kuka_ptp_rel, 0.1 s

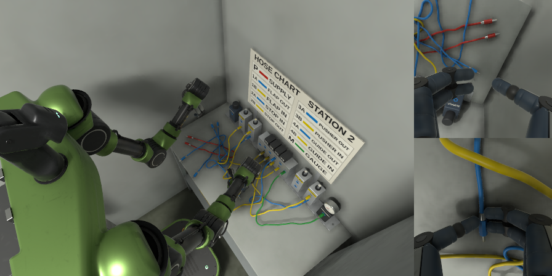R joints -24 23 56 20 -114 31, 480 -8 -1, 0 0 -100, 100 -9 0, 6, tips 0 -13 128, 12 10 130, -12 11 130. L joints 14 17 101 -44 -112 -108, 515 400 207, 0 0 -100, -26 97 0, 24, tips 0 21 130, 12 -20 131, -12 -20 131. Torso joints 732. Base. Camera 212 -380 1277, 22 48 -85, 83 -54 -10

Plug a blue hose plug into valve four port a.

R: PTP_REL {A1 0.00, A2 -1.06, A3 2.23, A4 -0.11, A5 -0.31, A6 0.15}
R: GRIP(0.0)
L: PTP_REL {A1 0.01, A2 -0.03, A3 0.06, A4 0.00, A5 -0.01, A6 -0.02}
L: GRIP(23.9)
